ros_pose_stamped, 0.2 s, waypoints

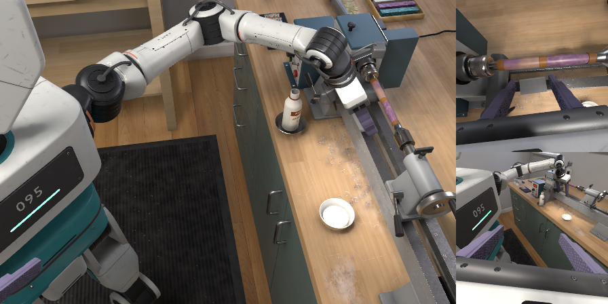R 322 -65 320, -17 88 -44, 98 14 -10, 128. L 460 639 152, 33 38 -86, 76 -66 0, 76. Camera 633 -124 925, -37 50 -78, 81 59 0
right_pose: {position: {x: 0.3223, y: -0.0646, z: 0.3199}, orientation: {x: -0.578, y: -0.623, z: -0.311, w: 0.425}}
right_gripper: {position: 0.1280}
left_pose: {position: {x: 0.4596, y: 0.6390, z: 0.1516}, orientation: {x: -0.878, y: -0.400, z: -0.237, w: 0.110}}
left_gripper: {position: 0.0762}

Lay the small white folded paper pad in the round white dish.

right_pose: {position: {x: 0.3223, y: -0.0648, z: 0.3199}, orientation: {x: -0.578, y: -0.623, z: -0.311, w: 0.425}}
left_pose: {position: {x: 0.4601, y: 0.6384, z: 0.1512}, orientation: {x: -0.878, y: -0.400, z: -0.238, w: 0.110}}
left_gripper: {position: 0.0763}
